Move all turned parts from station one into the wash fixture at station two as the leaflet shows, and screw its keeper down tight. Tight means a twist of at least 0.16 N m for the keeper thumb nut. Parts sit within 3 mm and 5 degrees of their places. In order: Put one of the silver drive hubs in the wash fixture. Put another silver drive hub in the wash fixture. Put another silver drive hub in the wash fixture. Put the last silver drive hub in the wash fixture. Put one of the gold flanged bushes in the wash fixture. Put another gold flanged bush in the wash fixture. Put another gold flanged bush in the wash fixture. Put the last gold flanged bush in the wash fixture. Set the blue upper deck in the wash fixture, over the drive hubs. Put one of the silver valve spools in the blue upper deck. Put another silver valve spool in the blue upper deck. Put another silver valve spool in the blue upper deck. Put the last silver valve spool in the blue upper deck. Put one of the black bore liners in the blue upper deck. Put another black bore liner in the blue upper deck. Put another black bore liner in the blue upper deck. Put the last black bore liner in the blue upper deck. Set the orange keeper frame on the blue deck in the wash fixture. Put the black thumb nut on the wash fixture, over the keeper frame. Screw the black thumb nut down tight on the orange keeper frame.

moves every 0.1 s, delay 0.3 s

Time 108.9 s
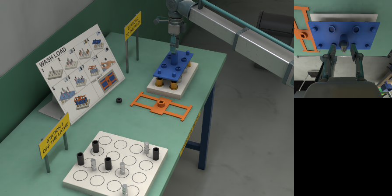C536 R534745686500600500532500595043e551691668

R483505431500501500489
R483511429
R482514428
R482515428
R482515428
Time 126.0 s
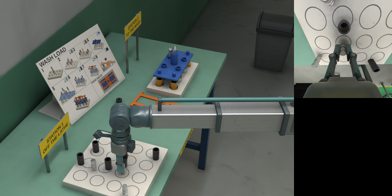C536 R479776522500600500536500593017e504719523

R500481500
R500468500
R500459500
R500461500
R500469500
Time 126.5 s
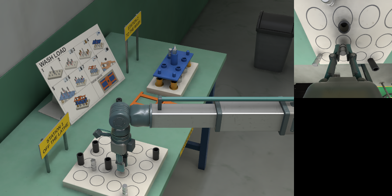C536 R479774522500600500536500593016e504717523

R500481500
hold
hold
hold
hold
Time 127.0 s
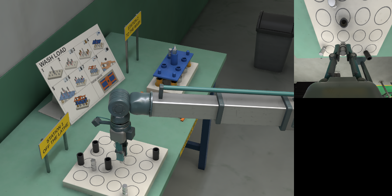C536 R479761522500600500536500593016e504706523

R502493504
R505487511
R511485527
R517487542
R522490556
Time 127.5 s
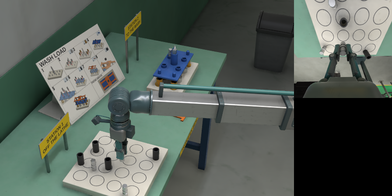C536 R479759523500600500536500593016e504705523

R526492563
R528493567
R529493569
R529493570
R529494570
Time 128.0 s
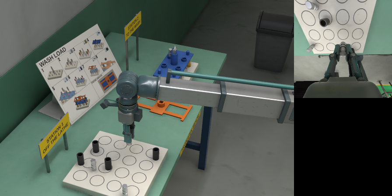C536 R486755541500600499536501593016e510700537

R528494570
R528494570
R528494570
R529494570
R529494570
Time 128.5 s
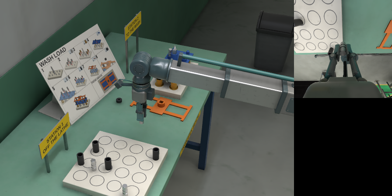C536 R496752566500600499536501593016e521698561

R529494570
R528493570
R528493570
R528493570
R529494570
